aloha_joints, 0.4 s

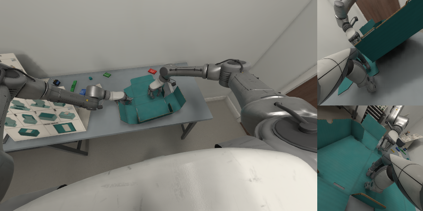R joints 58 42 -75 85 102 -48 -56, 618 -111 19, 0 -1 -100, -9 100 -1, 18, tips 16 33 134, 25 67 135, 6 68 135, -11 68 131. L joints 79 42 -133 87 47 26 25, 598 115 7, 2 -20 -98, -9 97 -20, 15, tips 16 -29 122, 18 -73 123, 7 -47 80, -11 -43 71. Torso joints 818. Base. Head -13 58. Camera 120 -16 682, 52 -12 -85, -23 -97 0
[1.380, 0.729, -2.318, 1.517, 0.825, 0.450, 0.432, 0.14, 0.016, -0.029, 0.122, 0.018, -0.073, 0.123, 0.007, -0.047, 0.080, -0.011, -0.043, 0.071, 1.012, 0.733, -1.308, 1.485, 1.777, -0.841, -0.973, 0.17, 0.016, 0.033, 0.134, 0.025, 0.067, 0.135, 0.006, 0.068, 0.135, -0.011, 0.068, 0.131, 0.818, 0.000, 0.000, 0.000, -0.234, 1.008]

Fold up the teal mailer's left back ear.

[1.343, 0.724, -2.271, 1.494, 0.831, 0.484, 0.410, 0.05, 0.016, -0.029, 0.122, 0.018, -0.072, 0.123, 0.007, -0.047, 0.080, -0.011, -0.043, 0.071, 0.996, 0.718, -1.304, 1.454, 1.786, -0.839, -1.008, 0.16, 0.016, 0.036, 0.134, 0.025, 0.068, 0.136, 0.006, 0.068, 0.135, -0.011, 0.068, 0.131, 0.817, 0.000, 0.000, 0.001, -0.234, 1.008]
